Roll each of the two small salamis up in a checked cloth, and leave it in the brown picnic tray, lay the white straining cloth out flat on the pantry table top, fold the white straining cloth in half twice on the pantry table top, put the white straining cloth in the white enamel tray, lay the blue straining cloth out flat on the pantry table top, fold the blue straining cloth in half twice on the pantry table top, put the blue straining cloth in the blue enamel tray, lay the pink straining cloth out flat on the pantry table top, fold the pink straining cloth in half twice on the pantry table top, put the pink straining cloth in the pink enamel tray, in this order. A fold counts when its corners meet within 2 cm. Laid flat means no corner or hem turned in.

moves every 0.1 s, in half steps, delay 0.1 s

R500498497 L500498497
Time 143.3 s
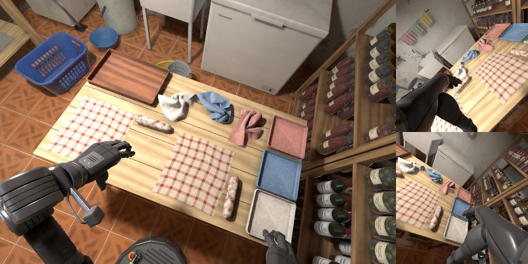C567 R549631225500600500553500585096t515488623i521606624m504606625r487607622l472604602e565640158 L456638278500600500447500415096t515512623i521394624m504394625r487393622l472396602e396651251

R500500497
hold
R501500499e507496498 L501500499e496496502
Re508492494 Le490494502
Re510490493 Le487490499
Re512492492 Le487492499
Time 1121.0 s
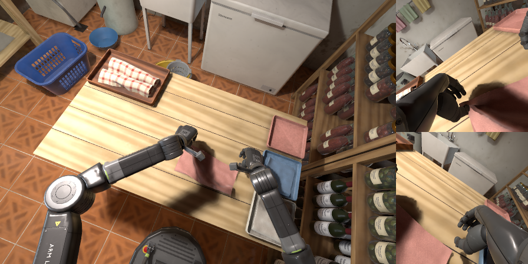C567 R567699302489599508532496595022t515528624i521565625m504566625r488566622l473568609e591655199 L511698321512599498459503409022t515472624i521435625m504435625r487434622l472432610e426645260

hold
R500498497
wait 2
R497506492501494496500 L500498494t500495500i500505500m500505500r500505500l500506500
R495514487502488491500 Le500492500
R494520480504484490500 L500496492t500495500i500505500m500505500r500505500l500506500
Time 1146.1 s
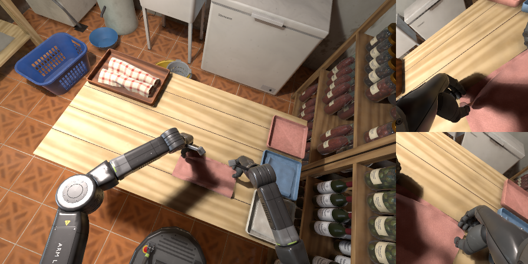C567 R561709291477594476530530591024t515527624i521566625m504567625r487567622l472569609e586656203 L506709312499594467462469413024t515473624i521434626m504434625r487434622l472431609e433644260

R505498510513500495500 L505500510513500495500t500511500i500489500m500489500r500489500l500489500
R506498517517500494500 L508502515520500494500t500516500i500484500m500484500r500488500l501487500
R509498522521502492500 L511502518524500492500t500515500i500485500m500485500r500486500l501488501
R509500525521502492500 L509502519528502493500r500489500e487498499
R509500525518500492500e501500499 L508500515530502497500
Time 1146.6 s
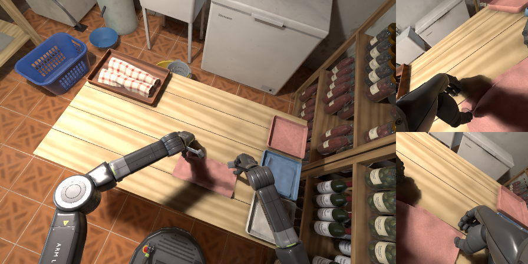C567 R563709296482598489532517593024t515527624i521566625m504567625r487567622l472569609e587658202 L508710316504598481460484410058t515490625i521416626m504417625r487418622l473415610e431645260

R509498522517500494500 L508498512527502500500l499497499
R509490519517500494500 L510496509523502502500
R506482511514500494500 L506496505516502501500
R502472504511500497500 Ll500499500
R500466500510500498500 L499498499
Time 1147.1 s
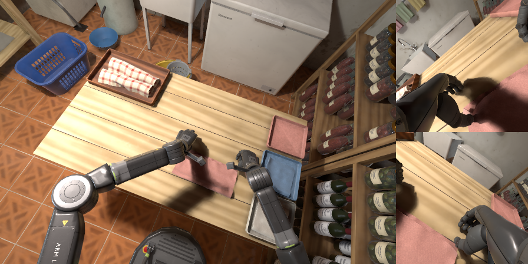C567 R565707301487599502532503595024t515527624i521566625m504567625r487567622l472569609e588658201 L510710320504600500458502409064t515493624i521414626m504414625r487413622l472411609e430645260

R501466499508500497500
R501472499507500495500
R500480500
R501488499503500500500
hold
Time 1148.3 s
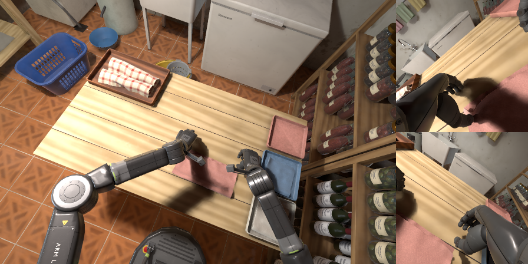C567 R565701301490599508532496595024t515527624i521566625m504567625r487567622l472569609e591657199 L510710320504600500458501409064t515493624i521414626m504414625r487413622l473411609e430645260

R489504471500500494500
R492504471500500494500 L500498497501500499500
R489506471500500494500
R490506472501500496500e511500488
R490504472503500494500
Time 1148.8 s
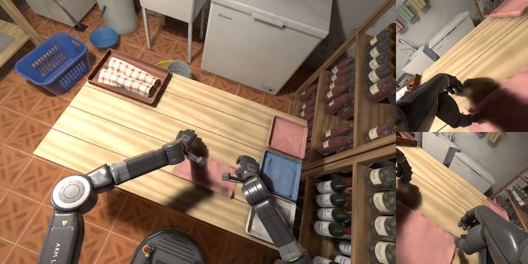C567 R563702295494599509532494595024t515527624i521566625m504567625r487567622l472569609e594659195 L510710320504600500458502409064t515493624i521414626m504414625r487413622l473411609e430645260

R490504472503500494500 L500498497503500500500
R489508471500500494500
R491510475 L497498497503500500500
R492516479500500497500 L497496497504498498500
R494520483 L498496496507498498500
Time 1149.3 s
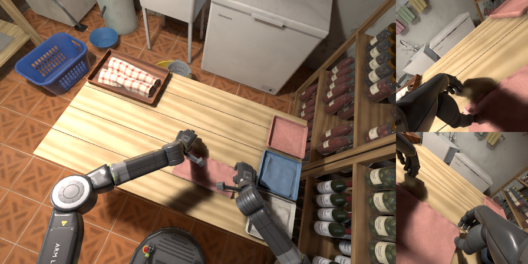C567 R561704288499600510532491594024t515527624i521566625m504567625r487567622l472569609e597660192 L510710320504600502458503409064t515493624i521414626m504414625r487413622l473411609e429645260

R495520487 L498496496507500498500t500499499
R498518493 L499496499506500500500
R503512506 L499498501
R506504520 L500498503503500500500t500500501
R509500525 L500500506t500501501
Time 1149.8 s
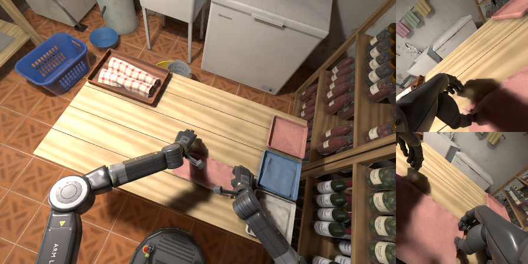C567 R560710285500600510531491594024t515527624i521566625m504567625r487567622l472569609e596662190 L510709320505600506459508409063t515492624i521414626m504414625r487413622l473411609e428645260

R509498525 L500500506
R511498524 L503498508
R514498524 L505498513
R512498525 L505498515t500499500
R512500522 L505500515
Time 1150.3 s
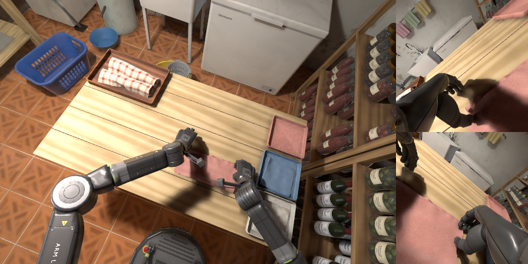C567 R563710292500600510531491595024t515527624i521566625m504567625r487567622l472569609e594662194 L511709323505600507459509409064t515493625i521414626m504414625r487413622l473411609e430646260

R508498518 L505498513
R505498513 L502498510
R503498506500500500500
hold
hold
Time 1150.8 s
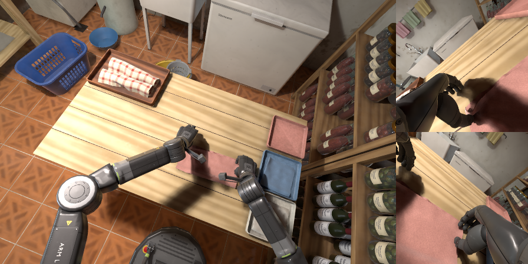C567 R565711297500600509531491595024t515527624i521566625m504567625r487567622l472569609e591661196 L512710326505600507459509409064t515493624i521414626m504414625r487413622l473411609e432646260

L500492497
L500486497
Rt500500501 L501484499
R500500497500502500500 L504486501
L507492507
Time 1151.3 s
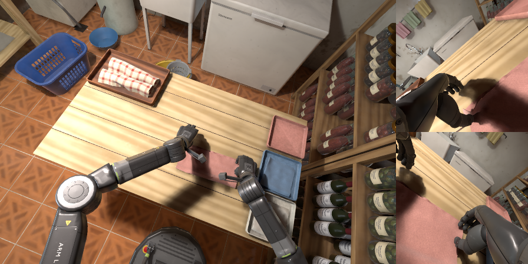C567 R565710297500600509531491595024t515527624i521566625m504567625r487567622l472569609e591661196 L512708326505600507459509409064t515493625i521414626m504414625r487413622l473411609e432645260

L508500512
R500502497 L506508514
L503512511
R500504497 L503508508
Rt500499499 L500504506
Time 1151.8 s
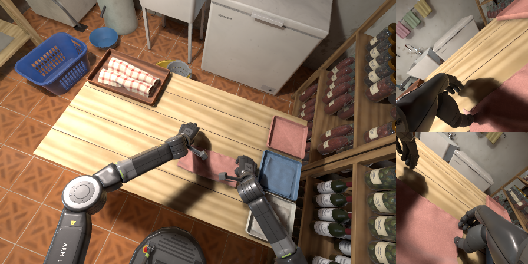C567 R565710297500600509532491594024t515528625i521566625m504567625r487567622l472569609e591661196 L513709329505600507459508409064t515493625i521414626m504414625r487413622l473411609e436646260

L500500503
hold
Rt500498500
Rt500499500r500498500l500498500
Rt500504500i500498500m500499500r500495500l500495500
R499496499t501508498i500496499m500498499 L500494497
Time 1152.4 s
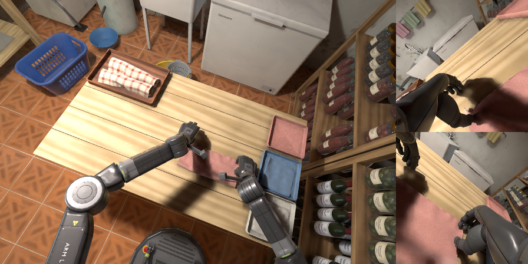C567 R565711297500600509532491594024t515527624i521566625m504567625r487567622l472569609e591661196 L513710330505600507459509409064t515493624i521414626m504414625r487413622l473411609e437647260

R499486499t501511498i500495499m500497499e503488503 L500484497500502503500
R502472504t500507498r500498500l500498500 L500474497
R505462510t499493502i500503501m500502501r500505500l500505500 L500464494501502501500
R506460517 L497462489501500501500
R508458521i500504501 L495458487e489474503
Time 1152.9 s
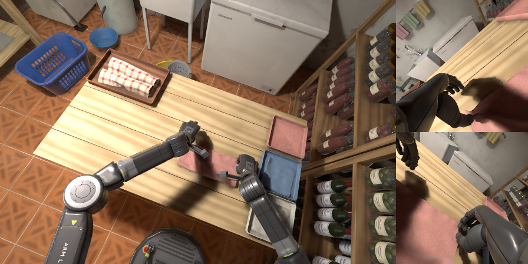C567 R566707298500600509532491594012t516536622i521562624m504564624r487562622l472564609e592659197 L514706330504600507458508410064t515493625i521414626m504414625r487413622l473411609e436645260

R506464520 L497464489
R505472515 L498474490
R503486508 L498486493
hold
hold
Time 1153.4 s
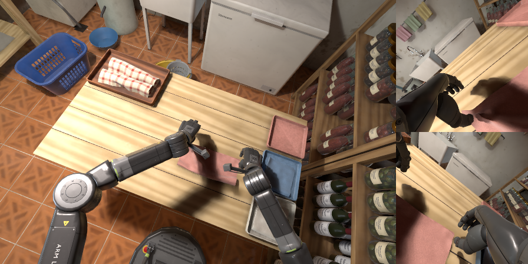C567 R567699302500600509532491594024t515527624i521566625m504567625r487567622l472569609e590655201 L513699328503600508458508410064t515493625i521414626m504414625r487413622l473411609e433640261

hold
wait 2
R490498496500496500500 L498502496
R480500495499490499500 L497506494
R469504493499486499500 L495512493499500499500
R463504490500484497500 L495514493
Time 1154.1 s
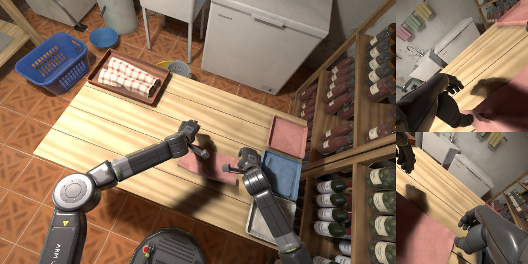C567 R565700302500600509528492596024t515527624i521566625m504567625r487567622l472569609e590655201 L513699327503600508458508410064t515493625i521414626m504414625r487413622l473411609e433640261

R460506490498482496500 L497516492500498497500
R461506492497482497500 L498514493
R463510493497482497500 L498516493
R466514493497482500500 L497518494
R469520496497482500500 L495524493
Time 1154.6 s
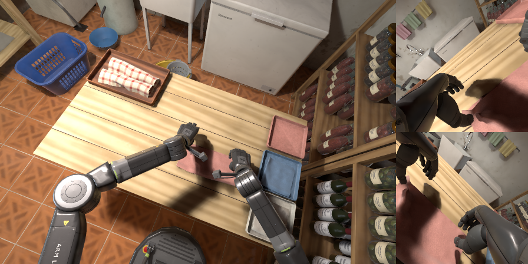C567 R555702300501600507513493599024t515527624i521566625m504567625r487567622l472569609e588656201 L512704326505600507459509409064t515493625i521414626m504414625r487413622l473411609e432643261

R470526497497484500500 L494524495
R477530498497490500500e488506508 L496516496
R487530499497494500500 L497510497
R496524499 L500504497
R497518497
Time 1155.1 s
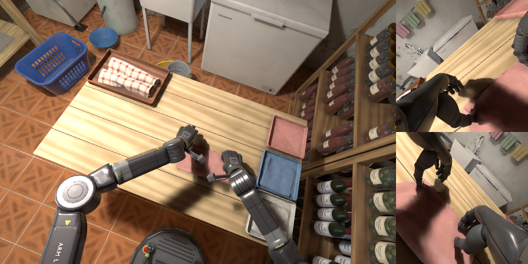C567 R550710300501600504502496600024t515527624i521566625m504567625r487567622l472569609e585658203 L511709325505600507459508409064t515493625i521414626m504414625r487413622l473411609e432646260

R500508497
R501504496
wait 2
L497498500
L492498503
L486496506
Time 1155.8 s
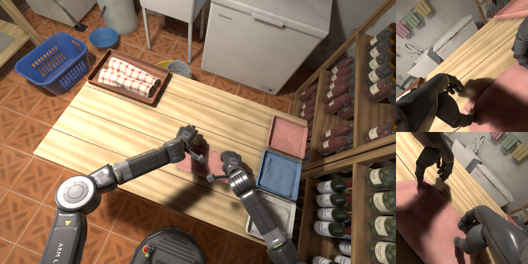C567 R550711300500600504502496600024t515528624i521566625m504567625r487567622l472569609e585659203 L511709325505600507459509409064t515493625i521414626m504414625r487413622l473411609e432646260

L483496506e492492500
L483496506
L483496506
L487496505
L492498503
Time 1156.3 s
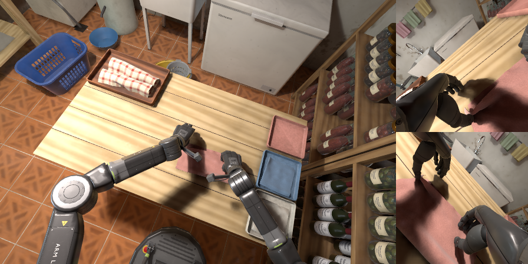C567 R550711300500600504502496600024t515528624i521566625m504567625r487567622l472569609e585659203 L507709327505600507459509409064t515493625i521414626m504414625r487413622l473411609e429645260

Rt500499500 Lt499500500
hold
hold
L494496500t498500500
L489496503
L485496505
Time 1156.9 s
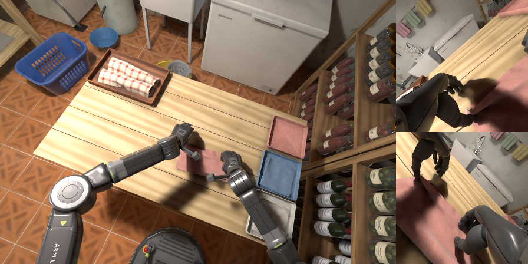C567 R550711300500600504502496600024t515528624i521566625m504567625r487567622l472569609e585659203 L506709328505600507459508409064t516493625i521414626m504414625r487413622l473411609e429645260

Rt500498501 L486496503
Rt499498501 L490498502t497500499
Lt496500499
Rt498497501 Lt495500499
Rt497496501
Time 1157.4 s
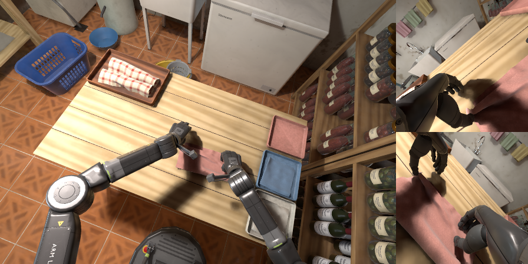C567 R549711300500600504502496600022t517529624i521566625m504567625r487567622l472569609e585659203 L504709329505600507459509409064t517493624i521414626m504414625r487413622l473411609e427645260

Lt495500500
Lt494499500
Rt497496500
Rt496495500
hold
Lt494500500
hold
Rt496495501
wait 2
Rt495495501
hold
Lt494499499
R504504496
Rt496494500
hold
L499498501t494506500i500494500m500495500r500495500l500495498
L502496504499500501500t495513500i500489500m500489500r500489500l500491496
L505496507t495520497i500487500m500484500r500487499l500488495
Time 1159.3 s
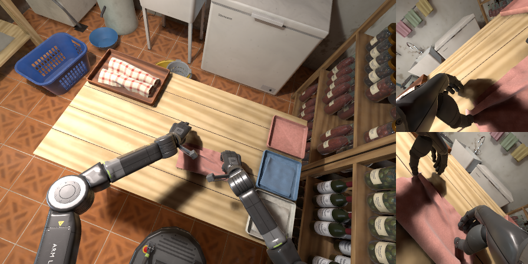C567 R549711301500600504502496600025t514526624i521566625m504567625r487567622l472569609e584659203 L504709329505600507459509409070t514496624i521411626m504411625r487410622l473409608e427645260

L507496510499500501500t496521495i500486499m500485500r500486500l499489495
Rt497496501 L508498512499502501500t496516494r500490500
Rt497497501 L508498512496502502500t496510495r500494500
L507500510t496504497
L505498507t497499500
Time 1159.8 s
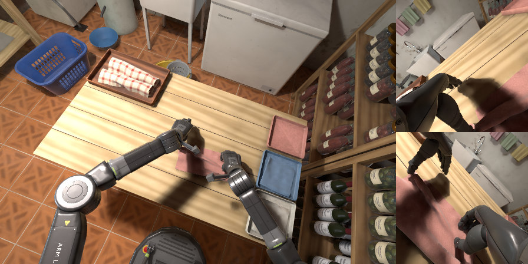C567 R549711301500600504502496600025t514526625i521566625m504567625r487567622l472569609e584659203 L506708332504600504459506409096t514520619i521396625m504394625r487393622l472396603e432645260

L503498503t497494502
Rt498497500 Lt498491504
Lt498490504
Lt498491503
Lt497493502
